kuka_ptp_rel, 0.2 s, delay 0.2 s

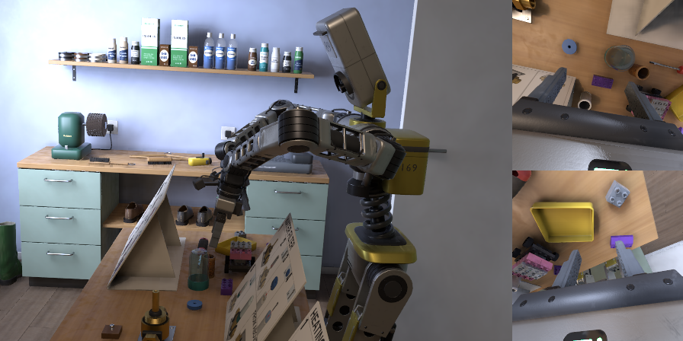R joints 96 54 -117 101 -72 75 64, 371 -247 125, -31 14 -94, -41 -91 0, 56. L joints 112 34 -127 109 -94 57 72, 462 148 173, 24 -1 -97, -4 -100 0, 94. Torso joints 469. Base. Camera 461 1596 706, -7 -97 -23, -100 5 6

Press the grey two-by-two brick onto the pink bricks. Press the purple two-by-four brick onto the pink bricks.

R: PTP_REL {A1 -1.48, A2 1.93, A3 0.12, A4 -2.20, A5 2.31, A6 -1.17, A7 2.16}
L: PTP_REL {A1 -2.80, A2 -1.58, A3 -0.46, A4 0.14, A5 -3.64, A6 -0.97, A7 3.68}
